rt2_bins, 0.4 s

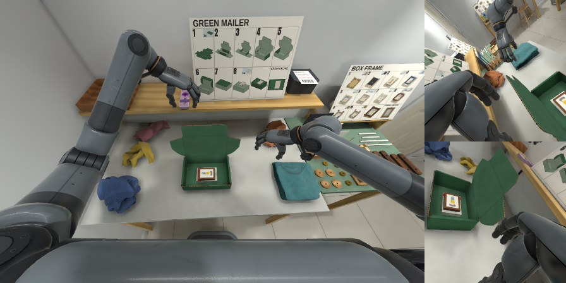R 456 -239 205, 0 0 -100, 60 80 0, 75, tips 17 1 124, 28 92 125, 6 92 125, -17 92 121. L 571 106 366, 5 -3 -100, -4 100 -3, 61, tips 17 -6 124, 27 -83 125, 6 -84 125, -16 -84 121. Base. Head 0 53. Camera 124 0 714, 60 0 -80, 0 -100 0

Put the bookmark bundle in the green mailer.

0 128 128 128 128 128 128 57 128 128 128 128 128 128 128 128 128 128 128 128 183 145 111 128 126 129 102 128 126 127 128 126 128 128 127 128 128 128 128 128 128 128 128 128
